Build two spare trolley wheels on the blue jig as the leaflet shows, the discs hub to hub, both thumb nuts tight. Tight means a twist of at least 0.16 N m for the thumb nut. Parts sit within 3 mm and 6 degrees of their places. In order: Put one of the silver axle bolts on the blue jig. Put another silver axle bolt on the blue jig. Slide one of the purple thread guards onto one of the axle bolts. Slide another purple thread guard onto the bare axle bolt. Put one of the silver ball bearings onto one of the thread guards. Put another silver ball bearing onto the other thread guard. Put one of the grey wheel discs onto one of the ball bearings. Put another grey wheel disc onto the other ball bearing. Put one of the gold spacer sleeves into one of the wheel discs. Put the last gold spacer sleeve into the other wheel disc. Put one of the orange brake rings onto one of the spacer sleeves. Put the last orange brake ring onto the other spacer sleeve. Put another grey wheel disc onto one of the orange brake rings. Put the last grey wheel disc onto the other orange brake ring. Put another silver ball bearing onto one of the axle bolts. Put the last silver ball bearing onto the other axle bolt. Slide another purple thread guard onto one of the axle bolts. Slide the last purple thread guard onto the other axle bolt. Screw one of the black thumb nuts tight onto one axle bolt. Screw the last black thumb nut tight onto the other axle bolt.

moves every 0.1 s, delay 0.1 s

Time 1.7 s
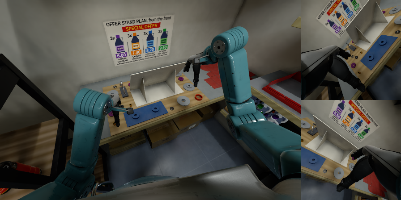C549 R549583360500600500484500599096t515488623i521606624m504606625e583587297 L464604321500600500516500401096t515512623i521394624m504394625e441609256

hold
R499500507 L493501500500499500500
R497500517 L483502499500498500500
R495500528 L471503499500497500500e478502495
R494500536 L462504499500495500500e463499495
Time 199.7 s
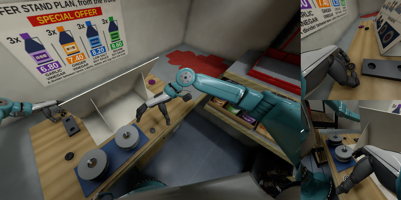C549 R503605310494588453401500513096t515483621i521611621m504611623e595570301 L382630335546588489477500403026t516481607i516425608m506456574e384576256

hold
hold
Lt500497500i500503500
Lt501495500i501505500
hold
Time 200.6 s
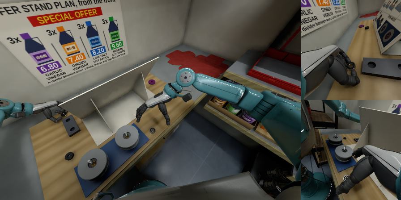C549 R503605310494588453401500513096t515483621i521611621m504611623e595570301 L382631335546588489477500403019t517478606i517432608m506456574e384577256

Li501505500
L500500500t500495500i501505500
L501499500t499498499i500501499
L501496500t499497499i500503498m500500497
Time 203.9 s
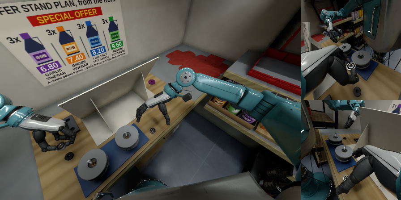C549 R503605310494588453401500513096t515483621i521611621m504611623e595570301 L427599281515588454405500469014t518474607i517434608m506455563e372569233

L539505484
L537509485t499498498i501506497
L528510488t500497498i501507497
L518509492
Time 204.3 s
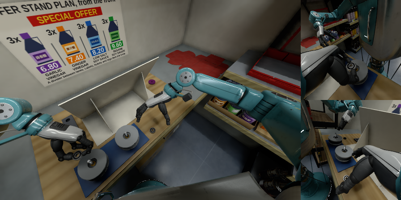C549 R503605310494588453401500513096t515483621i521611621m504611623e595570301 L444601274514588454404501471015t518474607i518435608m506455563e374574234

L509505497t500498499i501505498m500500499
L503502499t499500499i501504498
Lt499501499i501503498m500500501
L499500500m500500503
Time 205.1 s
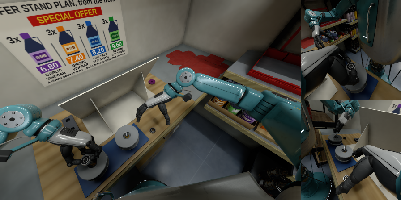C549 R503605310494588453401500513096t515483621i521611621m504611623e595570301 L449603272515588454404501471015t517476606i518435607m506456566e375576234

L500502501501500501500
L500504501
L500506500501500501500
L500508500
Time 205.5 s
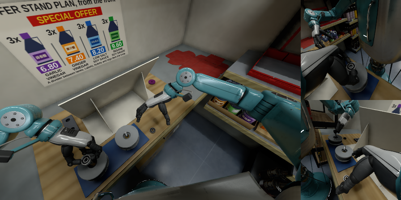C549 R503605310494588453401500513096t515483621i521611621m504611623e595570301 L449605272514588455404501471015t517476606i518435607m506456567e376577234

L500508500
L500507500
L500505500
hold
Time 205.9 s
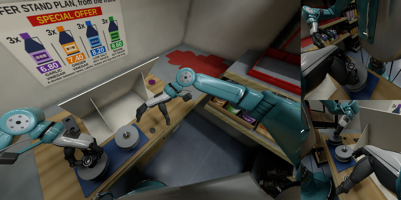C549 R503605310494588453401500513096t515483621i521611621m504611623e595570301 L449608272514588455404500471015t517476606i518435607m506456567e376577233

hold
hold
L500508500
L500516500i500502500
L500517500i500501500
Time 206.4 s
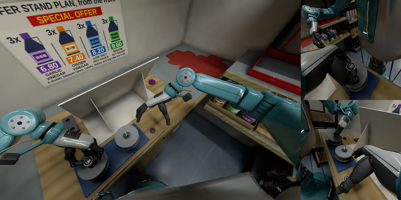C549 R503605310494588453401500513096t515483621i521611621m504611623e595570301 L449609272514588455404500471015t517476606i518435607m506456567e376578233

L500512500t500501500i500499500
L500507500t500502500
Lt500503500i500498499
L500501500t499503500i499497500
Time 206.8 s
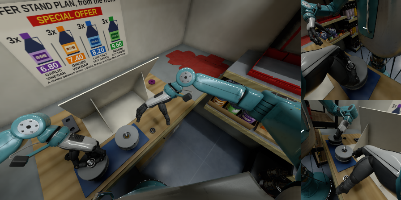C549 R503605310494588453401500513096t515483621i521611621m504611623e595570301 L449614272514588455404500471016t518477606i518435607m506456567e377580232

L499500500t499506501i499491500m500500501
L499498500t498508501i499489500m500500504
L498496500t498504501i499493501m500500505
L499494500i500499500
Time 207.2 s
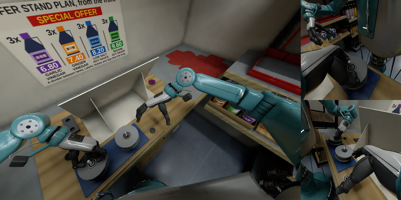C549 R503605310494588453401500513096t515483621i521611621m504611623e595570301 L448614272514588455404500471025t517482606i517427607m506456568e377579232

L500494500t500496500i500503501m500500503
L500496500t501495500i500503500m500500502
Lm500500502
hold
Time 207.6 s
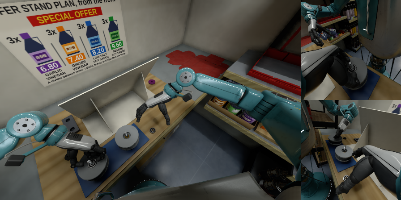C549 R503605310494588453401500513096t515483621i521611621m504611623e595570301 L448612272514588455404500471024t516481607i516427608m506456573e376579232

Li500503500m500500501
L500499500t501495500i501505500
Lt501491500
Lt500496499i500505500
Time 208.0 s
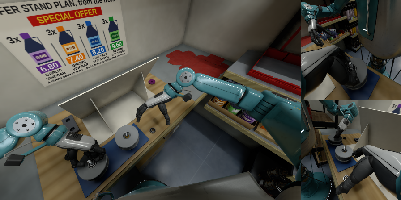C549 R503605310494588453401500513096t515483621i521611621m504611623e595570301 L448612272514588455404500471018t517476607i517431608m506456574e376579232

Li500505500
Lt500500499
Lt500499500
Lt500497500i500501500
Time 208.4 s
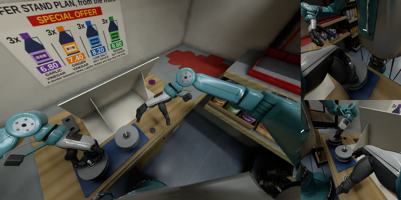C549 R503605310494588453401500513096t515483621i521611621m504611623e595570301 L448612272514588455404500471011t517472606i518436608m506456574e376578232

Lt500499500i500502499
Lt501498499i501504498m500500498
Lt501500500i500501500m500500501
Lt500498500i500502500m500500499
L500501500t500499501i500498501m500500501
L500504500
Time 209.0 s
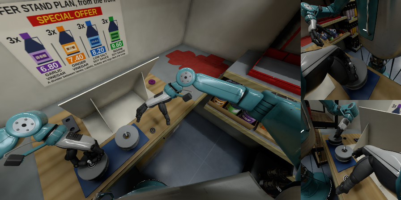C549 R503605310494588453401500513096t515483621i521611621m504611623e595570301 L448612272514588455404500471008t518470606i518438607m506457574e376578232

L500506499
L500506499
L500505500
L500503501
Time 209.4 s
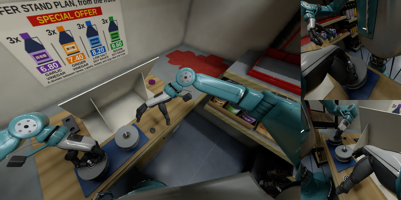C549 R503605310494588453401500513096t515483621i521611621m504611623e595570301 L448614272514588455404500471008t518469607i518437608m506457574e376579231

L500502501
Lt499501500i499500500
hold
hold
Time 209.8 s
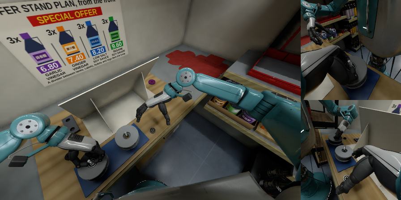C549 R503605310494588453401500513096t515483621i521611621m504611623e595570301 L448614272514588455404500471008t518469606i518437607m506457574e377579232

hold
L500498500t499505501i499495501
L500495500
L500490500t499507501i499493500
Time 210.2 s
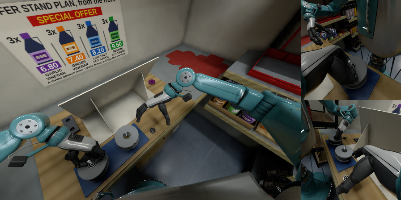C549 R503605310494588453401500513096t515483621i521611621m504611623e595570301 L448614272514588455404500471012t517472606i517435608m506457574e377579232

L500487501t500504500
L499482503t500502500i500498500
L497479507
L496483512
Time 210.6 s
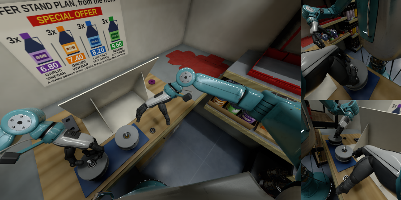C549 R503605310494588453401500513096t515483621i521611621m504611623e595570301 L448607273514588455404500471019t517477607i517430608m506457574e376578233

L496490514
L498495509
hold
hold
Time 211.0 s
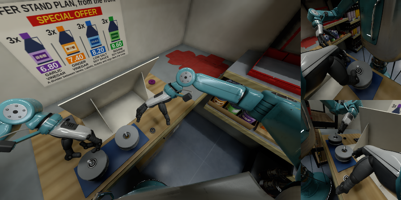C549 R503605310494588453401500513096t515483621i521611621m504611623e595570301 L447603277514588455404500471019t517477607i517430608m506457574e377577237

hold
Rm500499500
Rt500501500i499498501m500485501
Rt499503502i496497502m500454490
Rt500504502i495495502m501439467
Rt500504502m502451453
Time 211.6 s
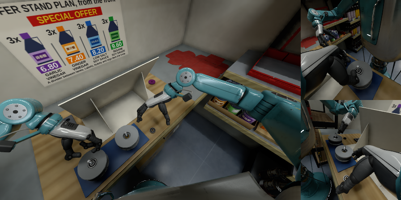C549 R503605310494588453401500513096t515484621i520610622m504593623e595570301 L447603277514588455404500471019t517477607i517430608m506457574e377577237

Ri498497501
Rm501494482
Rm501499494
hold
